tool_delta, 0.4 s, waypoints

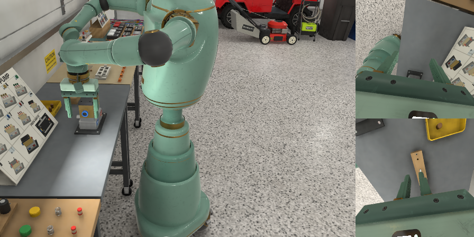R -498 571 1436, 0 100 0, -100 0 -1, 21. L -301 497 901, 0 100 0, -100 0 -4, 77. Base. Camera 1567, 2 49 87, 100 -4 0

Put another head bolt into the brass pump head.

R474515532500499497500 L500500500500500500500 B500500499
